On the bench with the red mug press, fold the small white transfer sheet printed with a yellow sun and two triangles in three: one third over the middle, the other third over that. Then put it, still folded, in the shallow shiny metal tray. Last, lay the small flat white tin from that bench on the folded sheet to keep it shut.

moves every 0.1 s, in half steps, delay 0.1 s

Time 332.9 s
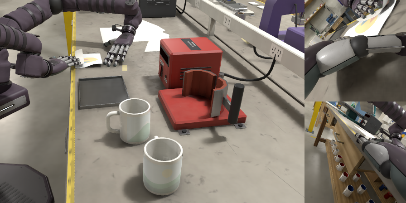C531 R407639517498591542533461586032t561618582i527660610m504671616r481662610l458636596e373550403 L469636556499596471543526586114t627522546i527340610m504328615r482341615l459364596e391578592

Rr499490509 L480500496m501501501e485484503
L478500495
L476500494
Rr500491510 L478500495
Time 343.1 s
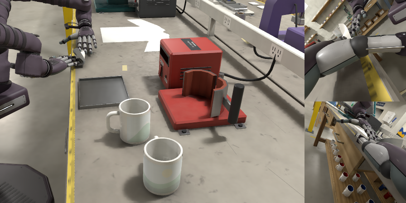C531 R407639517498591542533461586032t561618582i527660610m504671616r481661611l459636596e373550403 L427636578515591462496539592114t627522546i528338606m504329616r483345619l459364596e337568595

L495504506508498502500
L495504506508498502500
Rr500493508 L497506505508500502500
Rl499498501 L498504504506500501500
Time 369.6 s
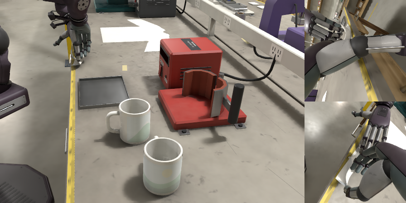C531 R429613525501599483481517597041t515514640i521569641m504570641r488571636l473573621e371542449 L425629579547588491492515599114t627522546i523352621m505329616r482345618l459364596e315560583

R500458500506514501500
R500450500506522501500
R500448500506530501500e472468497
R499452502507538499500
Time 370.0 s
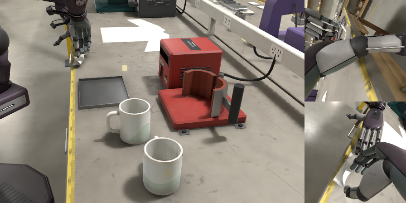C531 R429608526500599486487514598041t515514640i521569641m504570641r488571636l473573621e369540448 L425629579547588491492514599114t627522546i523352621m505329616r482345618l459364596e315560583

R496458503507540499500
R495466502507542499500
R493470501504542500500
R490476502504542500500
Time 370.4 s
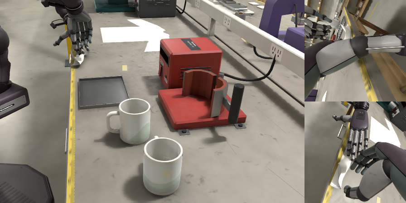C531 R428601527497599490510511599041t515514640i521569641m504570641r488571636l473573621e362532447 L425629579547588491492514599114t627522546i523352621m505329616r482345618l459364596e315560583

R490480502504542500500
R491484500505544498500
R491488500503544499500
R491494500503544499500
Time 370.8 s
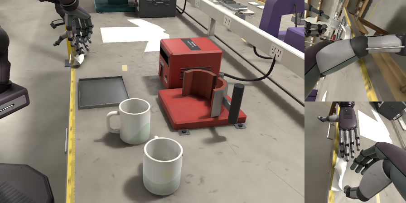C531 R427598528495600493532508594041t515514640i521569641m504570641r488571636l473573621e356527448 L425629579547588491492514599114t627522546i523352621m505329616r482345618l459364596e315560583

R490498502503542499500
R488500501503542499500
R487500502501542498500
R487500502501542498500
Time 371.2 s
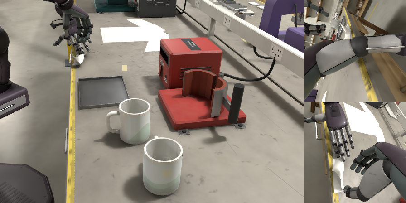C531 R425598529494600495552507585041t515514640i521569641m504570641r488571636l473573621e348523451 L425629579547588491492514599114t627522546i523352621m505329616r482345618l459364596e315560583

R487502502501542498500
R487502502501538498500
R488502501501534498500
R491502500501528498500
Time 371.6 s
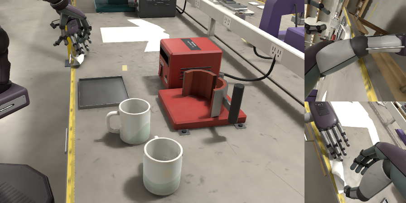C531 R424598531493600497569507572041t515514640i521569641m504570641r488571636l473573621e341520456 L425629579547588491492514599114t627522546i523352621m505329616r482345618l459364596e315560583

R494502499499522497500
hold
R498500499
R500498500500502500500
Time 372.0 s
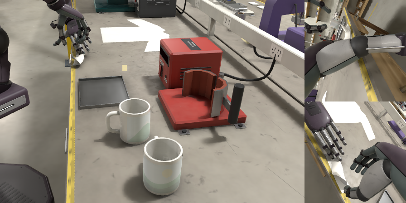C531 R423599531494600498577506564041t515514640i521569641m504570641r488571636l473573621e338520459 L425629579547588491492514599114t627522546i523352621m505329616r482345618l459364596e315560583

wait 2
R499500497
hold
R500506496501502498500
R498512495504504497500
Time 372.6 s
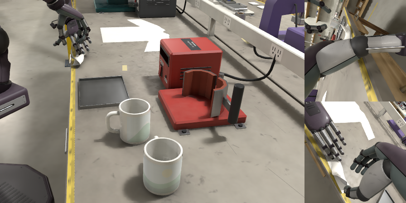C531 R423599531494600498577506563041t515514640i521569641m504570641r488571636l473573621e337520459 L425629579547588491492514599114t627522546i523352621m505329616r482345618l459364596e315560583

R497524496505506494500
R497532496506506492500
R497538496507506490500
R500540496507506490500
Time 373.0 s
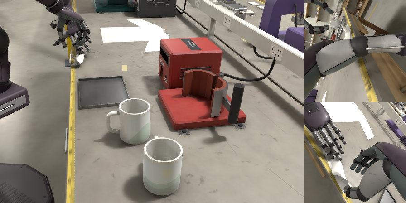C531 R423602531496600500579503561041t515514640i521569641m504570641r488571636l473573621e336519460 L425629579547588491492514599114t627522546i523352621m505329616r482345618l459364596e315560583

R499536497507504490500
R499528497
R498518499505502496500
hold
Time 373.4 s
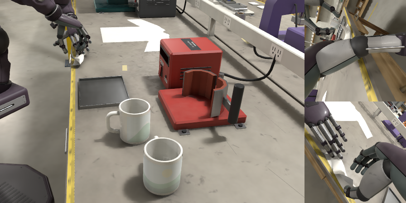C531 R423608531501600504580497559041t515514640i521569641m504570641r488571636l473573621e333519463 L425629579547588491492514599114t627522546i523352621m505329616r482345618l459364596e315560583

hold
hold
hold
Rt500505500i500494500m500494500r500495500l500495500
hold
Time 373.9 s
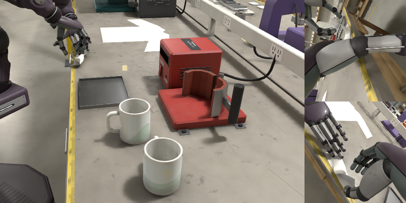C531 R423609531502600505581496559041t515514640i521569641m504570641r488571636l473573621e333520463 L425629579547588491492514599114t627522546i523352621m505329616r482345618l459364596e315560583

Rt500505500i500494500m500494500r500495500l500495500
Rt500505500i500494500m500494500r500495500l500495500
Rt500505500i500494500m500494500r500495500l500495500
Rt500505500i500494500m500494500r500495500l500495500
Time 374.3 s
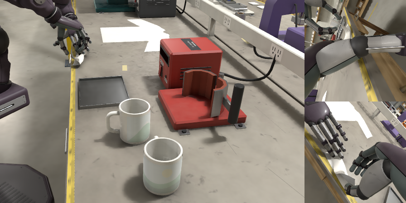C531 R423609531502600505581496559027t515520640i521562641m504563641r488564636l473567621e333520463 L425629579547588491492514599114t627522546i523352621m505329616r482345618l459364596e315560583

Rt500505500i500494500m500494500r500495500l500495500
Rt500505500i500494500m500494500r500495500l500495500
Rt500505499i500494499m500494499r500495500l500495500
Rt500506499i500494499m500494499r500495500l500495500
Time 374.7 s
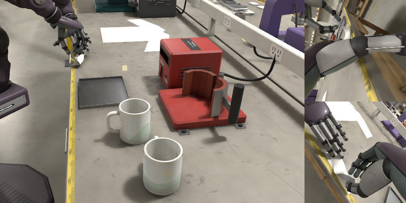C531 R423609531502600505581496559011t515527640i521553641m504554641r488557636l473559621e333520463 L425629579547588491492514599114t627522546i523352621m505329616r482345618l459364596e315560583

Rt500505500i500494500m500494500r500495500l500495500
Rm500495500r500495500l500495500
Rt500504500r500495500l500495500
Rt500505500i499494500m500495500r500495500l500495500
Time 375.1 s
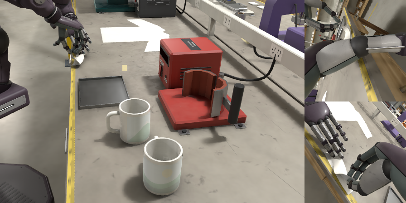C531 R423609531502600505581496559000t515532640i522547641m504546641r488551636l473553621e333520463 L425629579547588491492514599114t627522546i523352621m505329616r482345618l459364596e315560583

Rt500506499r500495500l500495500
Rt500507500m500496500r500495500l500495500
Rt500507498i499495498m500498499r500496500l500496500
Rt501512496i499493496m500497498r500497500
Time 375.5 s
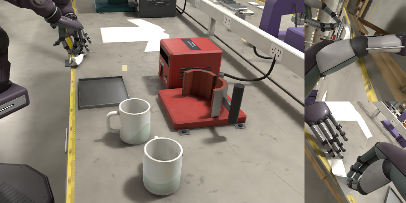C531 R423609531502600505581496559000t515532641i521546643m504543642r488544636l473546621e333520463 L425629579547588491492514599114t627522546i523351620m505329616r482345618l459364596e315560583

Rt501516495i498490495m501495497
Rt501517495
hold
hold
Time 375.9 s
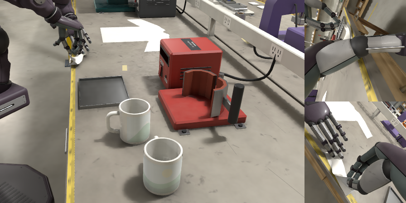C531 R423609531502600505581496559000t515533641i521545642m504543641r488542636l473545621e333520463 L425629579547588491492514599114t627522546i523351620m505329616r482345618l459364596e315560583

R500500496501498498500
R501500494503496495500
R502500492506494492500
R500500491508492489500
R501500489512488486500
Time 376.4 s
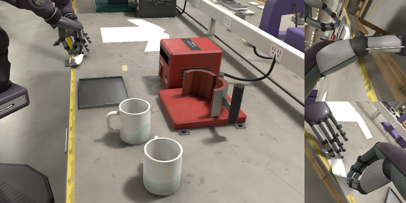C531 R423609531504600506579493560000t515533641i521545642m504543641r488542636l473545621e333519462 L425629579547588491492514599114t627522546i523351620m505329616r482345618l459364596e315560583

R500502487514486482500
R504502484516484482500
R504504484519484481500
R504504484519484481500
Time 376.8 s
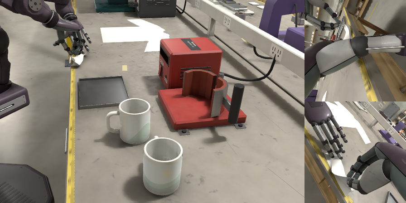C531 R424609530512598514574482565000t515533641i521545642m504543641r488542636l473545621e333517457 L425629579547588491492514599114t627522546i523351620m505329616r482345618l459364596e315560583

R504508484519482481500
R504506484518482482500
R504508484520482483500
R504508484520484483500
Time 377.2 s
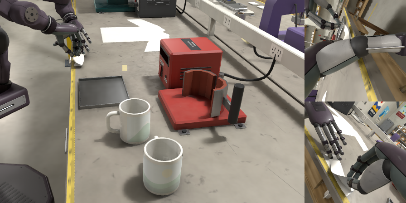C531 R424610528519595523566470569000t515533641i521546642m504543641r488542636l473545621e336517452 L425629579547588491492514599114t627522546i524351620m504329616r482345618l459364596e315560583

R502510483522484484500
R502508483519484485500
R503508486518486487500
R501506489515488490500
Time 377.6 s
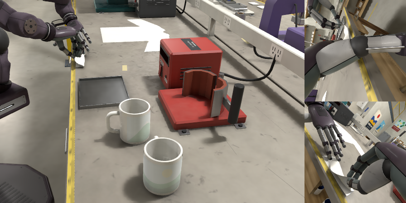C531 R425611526525590535557457570000t515533641i521546642m504543641r488542636l473545621e342518444 L425629579547588491492514599114t627522546i524351620m504330617r482345618l459364596e315560583

R499506493513492493500i499489495
hold
hold
R499500497
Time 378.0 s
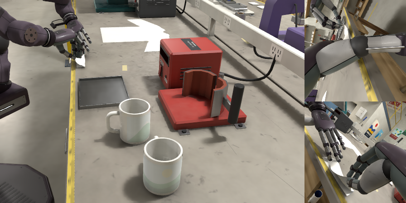C531 R425612525527586542551450570000t516533641i522546642m505543641r488542636l473545621e346519440 L425629579547588491492514599114t627522546i524350620m503330617r482345618l459364596e315560583

hold
hold
R499500497500498500500
R499500497501498498500
R500500496504496497500
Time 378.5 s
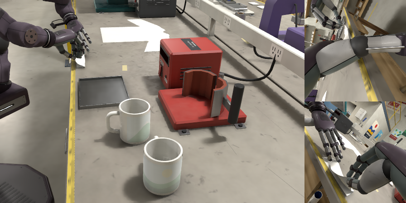C531 R425612525527586543551449570000t516533641i522546642m505543641r488542636l473545621e346519439 L425629579547588491492514599114t627522546i524350620m503330617r482345618l459364596e315560583

R499500493507494495500
R500502491510492494500
R499502488513492493500
R502504488514490491500
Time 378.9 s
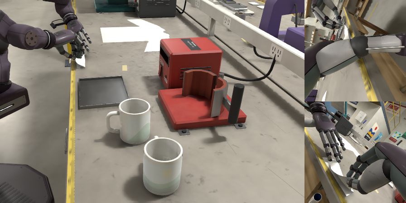C531 R425612525528584546548446569000t516533641i522546643m505543641r488542636l473545621e348520437 L425629579547588491492514599114t627522546i525350620m503330617r482345618l459364596e315560583

R500504487514490491500
R500504487514488491500
R500504487515488492500
R503504486515486492500
